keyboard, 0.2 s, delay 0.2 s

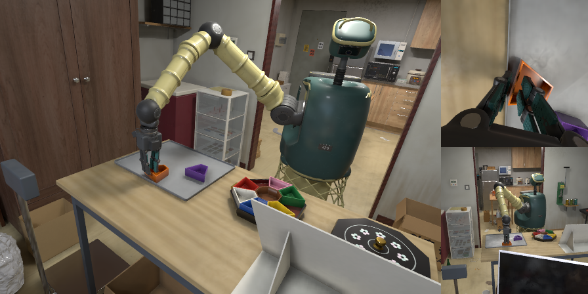R -237 507 892, 0 100 0, 74 0 67, 22. Camera 565, 4 40 91, 100 -9 0

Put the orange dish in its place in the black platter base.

> f2
